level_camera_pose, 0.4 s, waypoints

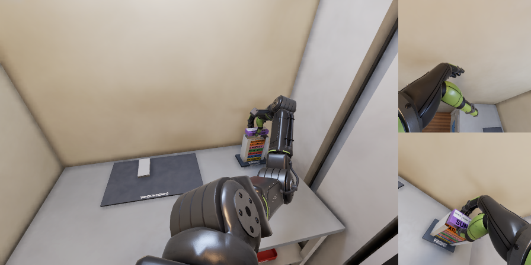R 262 444 693, -3 99 13, -22 -13 97, 34, tips 15 19 124, 25 67 125, 8 68 125, -10 43 56, -22 42 51. L -414 -99 -56, -29 59 75, 90 -10 43, 96, tips 15 12 123, 21 -106 124, 4 -106 125, -13 -107 122, -28 -104 102. Base. Head -79 33. Camera 1448, 0 55 83, 100 0 0
R566611423497599513478487597034t500500500i500500500m500500500r500500500l500500500 L397475236471559575590490543096t500500500i500500500m500500500r500500500l500500500 B500500500 E500500

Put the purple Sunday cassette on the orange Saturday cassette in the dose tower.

R567614424498599512480488597019t504539486i497481494m498481492l501499501 L396475236471559575590490543096
